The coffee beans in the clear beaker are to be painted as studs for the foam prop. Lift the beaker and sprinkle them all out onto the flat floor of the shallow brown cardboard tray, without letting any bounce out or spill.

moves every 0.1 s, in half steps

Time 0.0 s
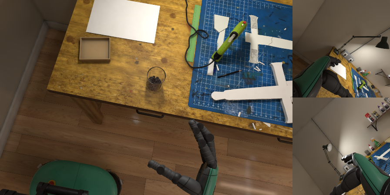C574 R522613258431502572569472567096t515488623i521606624m504606625r487607622l472604602e489678169 L403627320598512516518482403096t515512623i521394624m504394625r487393622l472396602e313664234

hold
R504510511497500500500
R509526526494498500500
R519542540493498502500
R527558552490498502500
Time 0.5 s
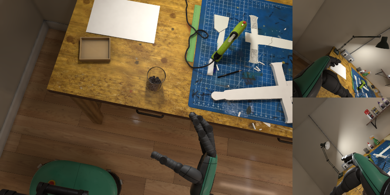C574 R524618263430504571568474569096t515488623i521606624m504606625r487607622l472604602e490678171 L403627320598512516518483403096t515512623i521394624m504394625r487393622l472396602e313664234

R533568557487498502500
R536572557487498502500
R536574557490500502500
R535574555490500502500
R533576554489498501500
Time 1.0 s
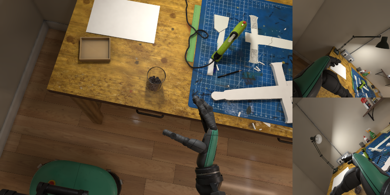C574 R534640280428510569567484573096t515488623i521606624m504606625r487607622l472604602e495677177 L403627320598512516518483403096t515512623i521394624m504394625r487393622l472396602e313664234

R533576554489498501500
R530578554490500502500
R527578554490500502500
R522580555489500501500
R516580555489498501500
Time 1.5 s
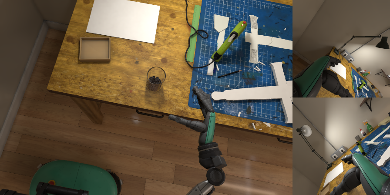C574 R541660293427515566566491575096t515488623i521606624m504606625r487607622l472604602e499676187 L403627320598512516518483403096t515512623i521394624m504394625r487393622l472396602e313664234

R510582556489498501500
R502582557489500501500
R492576553489500501500
R483568548492500501500
R479554540494500500500
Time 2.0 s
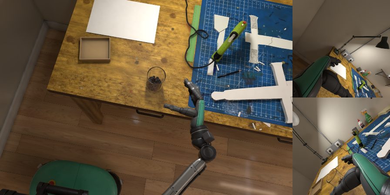C574 R540683308425520563564499576096t515488623i521606624m504606625r487607622l472604602e501674199 L403627320598512516518482403096t515512623i521394624m504394625r487393622l472396602e313664234

R480536527
R486520514
hold
hold
hold
hold
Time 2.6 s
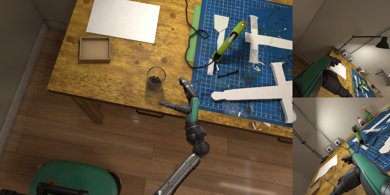C574 R538687311425521563565500576096t515488623i521606624m504606625r487607622l472604602e499674202 L403627320598512516518483403096t515512623i521394624m504394625r487393622l472396602e313664234

R493512518
R483524536
R474528543
R468526544
R465522541500500500500
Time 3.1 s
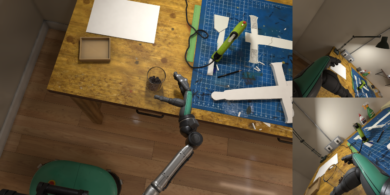C574 R533692319425521563565500576096t515488623i521606624m504606625r487607622l472604602e497674208 L403627320598512516518482403096t515512623i521394624m504394625r487393622l472396602e313664234

R463518537
R466512531
R468510528
R474508525
R478504520
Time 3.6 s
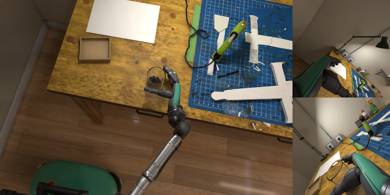C574 R525696327425521563565500576096t515488623i521606624m504606625r487607622l472604602e493673214 L403627320598512516518483403096t515512623i521394624m504394625r487393622l472396602e313664234

R485502511
R495500503
hold
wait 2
Rt500502501i500498501m500497500r500497500l500498501
Rt500508501i500492501m500492500r500492500l500494503
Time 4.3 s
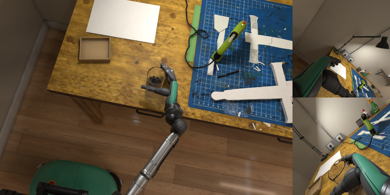C574 R522697329425521563565500576096t515489623i521604625m504605625r488605622l472603603e492673214 L403627320598512516518482403096t515512623i521394624m504394625r487393622l472396602e313664234

Rt500511501i500489501m500488500r500488500l500492504
Rt500512500i500487500m500488500r500488500
Rt500512500i500489500m500488500r500488500l500495502
Rt500512500i500488500m500488500r500488500l501493503
Rt500503500i500499500m500499500r500494500l501491503
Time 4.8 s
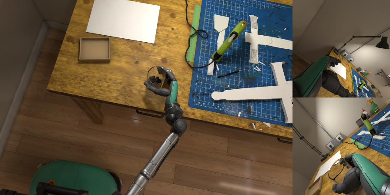C574 R522697329425521563565500576066t515506624i521587626m504587625r488587622l472594607e492673214 L403627320598512516518483403096t515512623i521394624m504394625r487393622l472396602e313664234

Rt500510500i500497500m500500499r500497500l500492502
Rt501523498i500491500m500498500r500497500
Rt502537493i499482498m500492499r500495500
Rt502534493i499483498m500492499
Rt501535492i500479497m500489499l501497501
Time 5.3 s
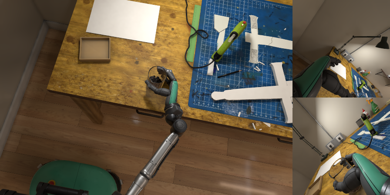C574 R522696329425521563565500576057t517513624i520585625m504586625r487587622l472586609e492673214 L403627320598512516518483403096t515512623i521394624m504394625r487393622l472396602e313664234

Rt500531494i500480498m500490499
Rt500527495i500483499m500491499
Rt499524496i500485499m500493499r501495500l500499500
R500496500t499520497i500488499m500494499r501496500
R499482502t498519497
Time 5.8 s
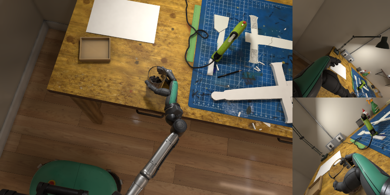C574 R522696329425521563565500576057t516512624i521584625m504585625r488587622l472586609e492674214 L403627320598512516518483403096t515512623i521394624m504394625r487393622l472396602e313664234

R496460505500498500500t499518498
R481442516496494492500t499518498i500489499m500495499r500497500
R463436529493488484500i500490500
R448450540492482475500
R443468546492480469500
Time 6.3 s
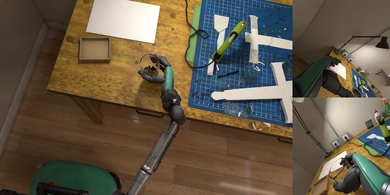C574 R515684334423532556558496582058t515511624i521584625m504585625r487587622l472586609e494672215 L403627320598512516518483403096t515512623i521394624m504394625r487393622l472396602e313664234

R443482546491482467500t500521497i500488499
R445490543491484467500
R448496540493484468500
R449498538494484466500
R451498537496484465500
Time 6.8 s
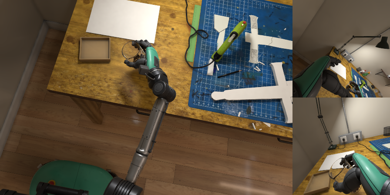C574 R499683346431561539539486591058t515512624i521584625m504585625r487587622l472586609e495666225 L403627320598512516518483403096t515512623i521394624m504394625r487393622l472396602e313664234

R451500537496484465500
R450502534497484466500
R450504534498486465500
R453504534500486463500
R455506532501486464500
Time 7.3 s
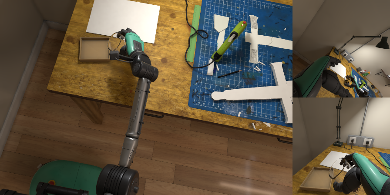C574 R488685354447580530522479595058t515512624i521584625m504585625r487587622l472586609e492659235 L403627320598512516518482403096t515512623i521394624m504394625r487393622l472396602e313664234

R456508531501486464500
R454510529503486466500
R454512529504486464500
R456514528504486464500
R458514528504486467500
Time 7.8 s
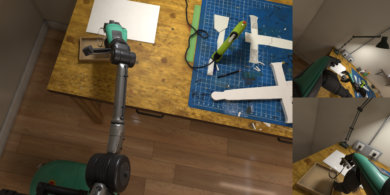C574 R476690363475593526498472596058t515512624i521584625m504585625r487587622l472586609e486653243 L403627320598512516518482403096t515512623i521394624m504394625r487393622l472396602e313664234

R462514523506488468500
R472512518506492474500
R480510512504494483500
R489504507502496491500
hold
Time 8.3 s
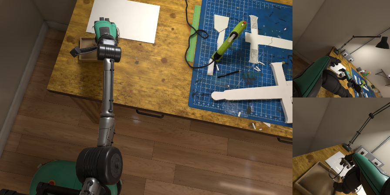C574 R471693367489595528487470595058t515512624i521584625m504585625r487587622l472586609e481649247 L403627320598512516518482403096t515512623i521394624m504394625r487393622l472396602e313664234

hold
hold
hold
Rt501520498
hold
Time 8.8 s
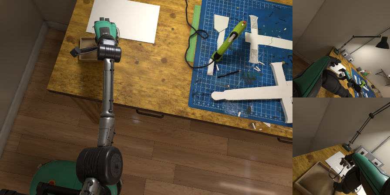C574 R471693367489595528487470595058t516511624i521584625m504585625r487587622l472586609e481649247 L403627320598512516518482403096t515512623i521394624m504394625r487393622l472396602e313664234

hold
hold
hold
R497504497503500487500
R494510498506500474500
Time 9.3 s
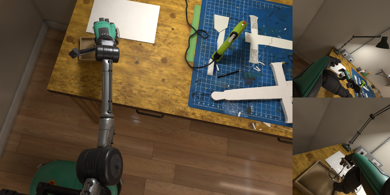C574 R471693367492595529486470594058t516511624i521584625m504585625r487587622l472586609e481650247 L403627320598512516518482403096t515512623i521394624m504394625r487393622l472396602e313664234

R491514498509500468500
R491514498507502467500t500521497m500494499r500496500
R493514496506502468500
R494510498507500470500
R494510498506500474500
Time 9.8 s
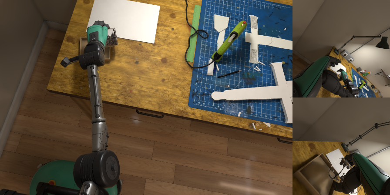C574 R470697366522591536476469592058t516511624i521584625m504585625r487586622l472586609e478655244 L403627320598512516518482403096t515512623i521394624m504394625r487393622l472396602e313664234

R494506498507500477500
R494504498504500480500
R494504498503500484500
R496502499503500487500
R496500499503500487500
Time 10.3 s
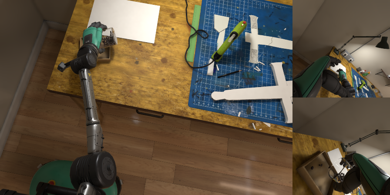C574 R469698366535585539472470591058t516512624i521584625m504585625r487586622l472586609e476656243 L403627320598512516518482403096t515512623i521394624m504394625r487393622l472396602e313664234

R497500497502500488500
R497500497502500491500
R496500499502500491500
R497498500502500491500
R501496498502502491500
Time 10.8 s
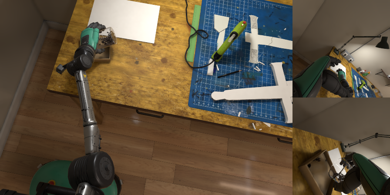C574 R469698366543580541469471590058t516512624i521584625m504585625r487586622l472586609e474657243 L403627320598512516518482403096t515512623i521394624m504394625r487393622l472396602e313664234

R504496498502502491500t499520498l501499500
R506496500502500488500
R507498498501500490500
R507498498502500491500
R507500498502500491500t499522497
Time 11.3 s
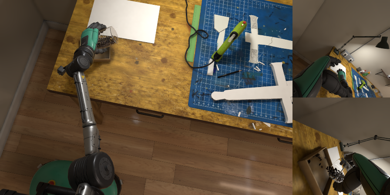C574 R470698366550576542467472590058t516511624i521583625m504585625r487586622l473585609e474658242 L403627320598512516518482403096t515512623i521394624m504394625r487393622l472396602e313664234

R506500500502500491500
R506502500502500491500
R504502498502500491500
R504500498501500493500
R506500500501500493500
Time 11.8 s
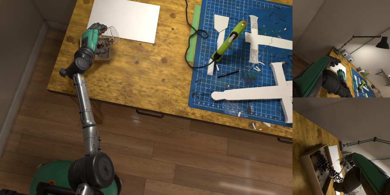C574 R472698366555571543465473590058t516511624i521583625m504585625r487586622l473586609e474658242 L403627320598512516518482403096t515512623i521394624m504394625r487393622l472396602e313664234

R507500498502500491500
R504500498503500490500
R503500500503500490500
R498500499502500488500
R494498498503500487500
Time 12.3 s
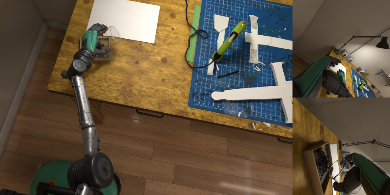C574 R473698366562564545462475589058t516511624i521583625m504585625r487586622l473586609e474658242 L403627320598512516518482403096t515512623i521394624m504394625r487393622l472396602e313664234

R494498498504500485500m501495499l499499500
R494498498503500484500
R494498498502502486500
R493496499503502487500
R493498499504500485500
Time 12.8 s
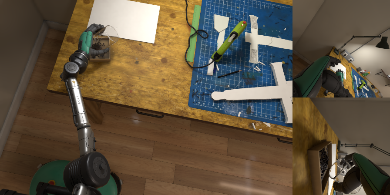C574 R472698365570555546459477588058t516511624i521583625m504585625r487586622l472586609e471659242 L403627320598512516518482403096t515512623i521394624m504394625r487393622l472396602e313664234

R494500498503500484500
R494500498503500484500
R494498498503500487500
R496494499502500491500
R498490499
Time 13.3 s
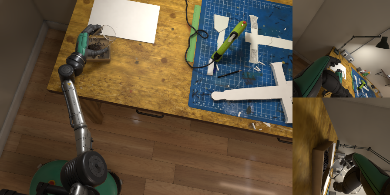C574 R470697365576544548456480588058t516511624i521583625m504585625r487586622l472586609e469658242 L403627320598512516518482403096t515512623i521394624m504394625r487393622l472396602e313664234

R501484498
R501484498
R500490500
hold
R500498500
hold
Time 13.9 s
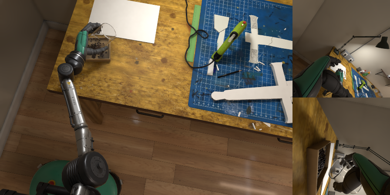C574 R470694365576544548456480588058t516511624i521583625m504585625r487586622l472586609e470659242 L403627320598512516518482403096t515512623i521394624m504394625r487393622l472396602e313664234

R501498498499500502500
R505492497497502510500
R509486495496504520500r501496499l501498500
R516482490495508527500
R520480488493508533500
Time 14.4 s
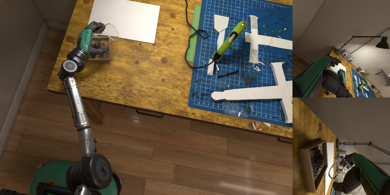C574 R473692363569558543464477590058t516511624i521583625m505585625r488586621l473585609e472660241 L403627320598512516518482403096t515512623i521394624m504394625r487393622l472396602e313664234

R524478487493508536500
R528478482496510536500e530504489
R531480482496510536500
R535480480496508536500e539502488
R535482477496508536500e546500486
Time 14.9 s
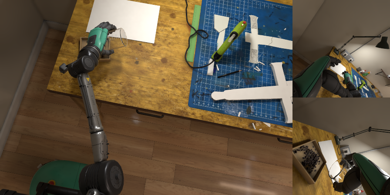C574 R480688359549580535480471594058t516511624i521583625m505585625r488586621l473585609e481661238 L403628320598512516518482403096t515512623i521394624m504394625r487393622l472396602e313664234

R536482476498510537500e543500484
R539484475498510537500
R542486475498510537500
R543486474499508536500
R542488472499508536500
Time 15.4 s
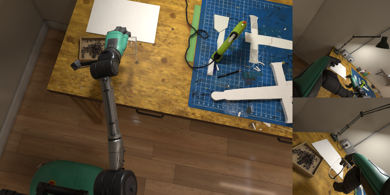C574 R490684352522593530499469595058t516511624i521583625m505585625r488586621l473585609e490662233 L403627320598512516518482403096t515512623i521394624m504394625r487393622l472396602e313664234

R544490472500510537500
R544492472502510535500
R543494474502508535500
R543496474502508535500
R542496472503510537500
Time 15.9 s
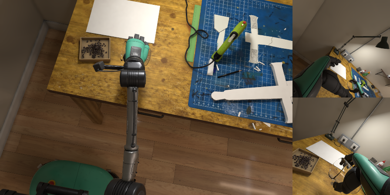C574 R500683344492595531517471594058t516511624i521583625m505585625r488586621l473585609e497664226 L403627320598512516518482403096t515512623i521394624m504394625r487393622l472396602e313664234

R543498471503510537500
R540502471503508537500
R540502474504508535500
R538504474504510535500
R536506476506510536500
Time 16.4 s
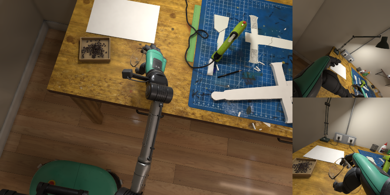C574 R510683338463586537535476591058t516511624i521583625m505585625r488586621l473585609e500667218 L403627320598512516518482403096t515512623i521394624m504394625r487393622l472396602e313664234

R533508476507510535500
R532508477507510535500
R531510479507508535500t500522497m499494499r500496500l499497501
R528512479509508536500
R524516481510510535500
